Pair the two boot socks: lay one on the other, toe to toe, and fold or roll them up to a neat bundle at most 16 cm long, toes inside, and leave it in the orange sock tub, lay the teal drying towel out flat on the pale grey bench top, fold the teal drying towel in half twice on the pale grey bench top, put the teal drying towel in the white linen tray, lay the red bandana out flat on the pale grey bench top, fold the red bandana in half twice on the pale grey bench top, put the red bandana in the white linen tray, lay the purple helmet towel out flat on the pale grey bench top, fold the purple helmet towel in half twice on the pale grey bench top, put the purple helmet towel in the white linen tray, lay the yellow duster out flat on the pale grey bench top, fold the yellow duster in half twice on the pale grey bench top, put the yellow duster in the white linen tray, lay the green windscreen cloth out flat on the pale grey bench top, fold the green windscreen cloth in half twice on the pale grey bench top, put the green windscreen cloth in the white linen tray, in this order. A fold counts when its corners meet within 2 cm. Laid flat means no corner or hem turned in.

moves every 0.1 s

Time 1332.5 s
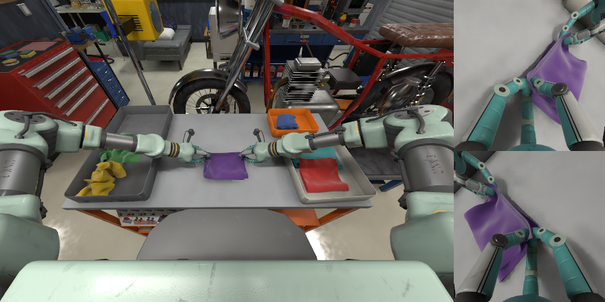C552 R516645354430565528571562533001t500491648i508505649m500506646e603561309 L473645354570565529571438467000t500509648i505495648m497493647e387561307 E500552

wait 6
Lt500505499i505500500m494502500
hold
Li505499500
R500498498 Lt500505499m495499500
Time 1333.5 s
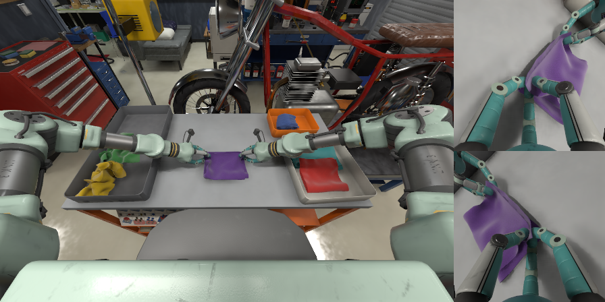C552 R516645354430565528571562533001t500491648i508505649m500506646e603561309 L473645354570565529571438467006t500514647i509495648m493495647e387561306 E500552

Lt500505499i501499499
Lt500505499
Lt500505499
Lt500507500
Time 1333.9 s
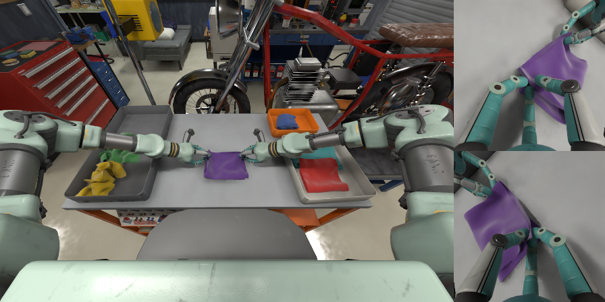C552 R516645354430565528571562533001t500491648i508505649m500506646e603560309 L473645354570565529571438467013t500520646i510494647m490494647e387561306 E500552

Lt500508500
Lt500509501
Lt500509501
Lt500510501
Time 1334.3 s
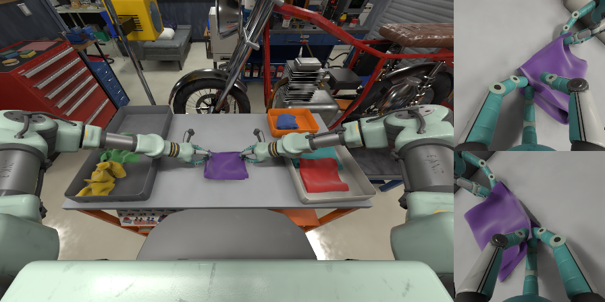C552 R516645354430565528571562533001t500491648i508505649m500506646e603560309 L473645354570565529571438467020t500530647i510494647m490494647e387561307 E500552

Lt500509500
Lt500509500
Rt500495499i504502500m494498500 Lt500509499
hold
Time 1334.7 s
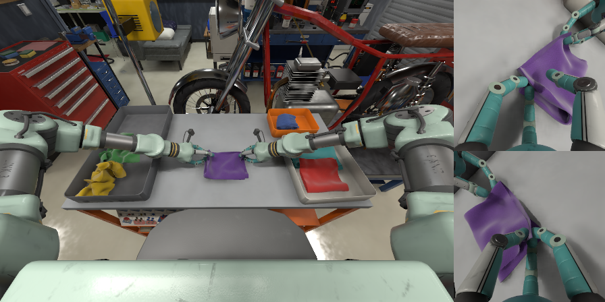C552 R516645354430565528571562533001t500490648i509505649m499506646e603560309 L473645354570565529571438467028t500542647i510494647m490494647e387561307 E500552

Rm494498500
Rt500495499i501501499m494500501 Lt500501500
Rt500495499m495502501
Rt500495499i498499498
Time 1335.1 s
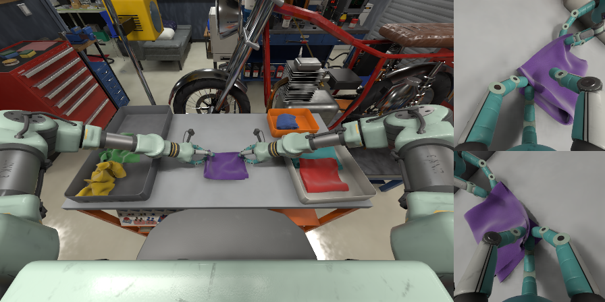C552 R516645354430565528571562533010t500483647i511506647m492505646e603560309 L473645354570565529571438467030t500545646i510494647m490494647e387561307 E500552

Rt500495499i499500499
Rt500494499
Rt500493500
Rt500491501
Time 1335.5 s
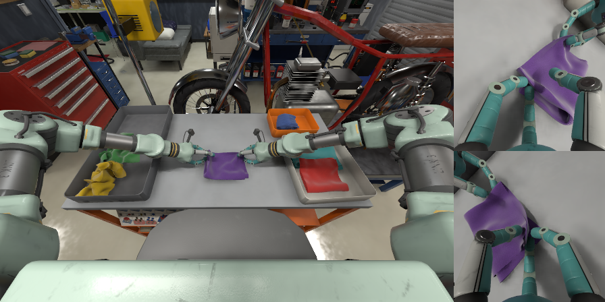C552 R516645354430565528571562533015t500476646i510506647m490506646e603560309 L473645354570565529571438467030t500545646i510494647m490494647e387561307 E500552

Rt500490501
Rt500490501
Rt500490500
Rt500490500
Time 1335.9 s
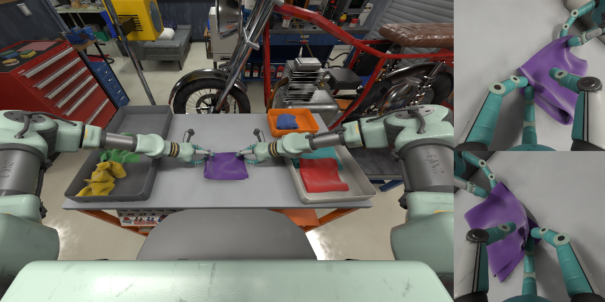C552 R516645354430565528571562533022t500466647i510506647m490506646e603560309 L473645354570565529571438467030t500545646i510494647m490494647e387561307 E500552

Rt500491500
R503498500t500494500 L498499500
R506498501501501500500 L495499501501499500500
R511498502502502500500 L490499502502497500500
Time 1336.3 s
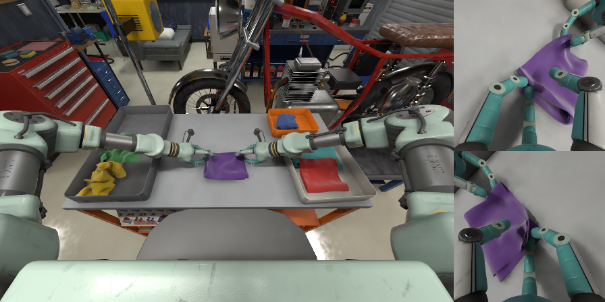C552 R517645355430565529571562533029t500456647i510506647m490506646e604561309 L472645354570565529571438467030t500545646i510494647m490494647e387561306 E500552

R515498503504504500500 L486498503504496500500
R518497502504504500500 L483497502504496500500
R518496502504503499500 L483495501504497501500
R517493501503502498500 L484492500503498502500
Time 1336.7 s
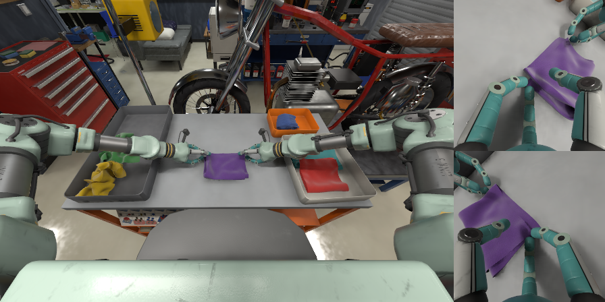C552 R522644356431564534572561533029t500455647i510506647m490506646e607561306 L467645355569564534572439467030t500545646i510494647m490494647e383561304 E500552

R515490500503501498500 L485490500503499502500
R512489500502501498500 L487490500502499502500
R510491500 L489491499
R506493500501500499500 L494493498
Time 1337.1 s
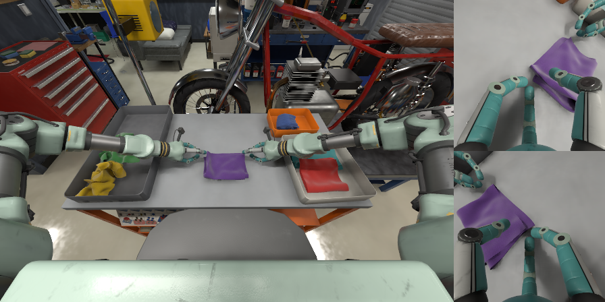C552 R527642356433565536574558533029t500455647i510506647m490506646e610557305 L463643356567564537574442467030t500545646i510494647m489494647e381557302 E500552

hold
hold
hold
L500497499502503502500t500490501i508496501m493496500
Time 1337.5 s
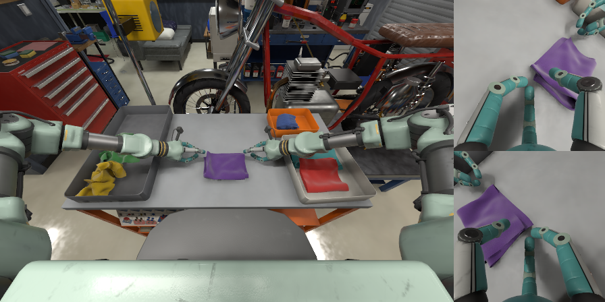C552 R528641357433565536574558534029t500455647i510506647m490506646e610556304 L462642356567565537574442467030t500545646i510494647m489494647e381557302 E500552

L501494499503507504500t500489500i519489500m481489499
L501492499505513507500
L502490498506516509500
L502490498507519510500
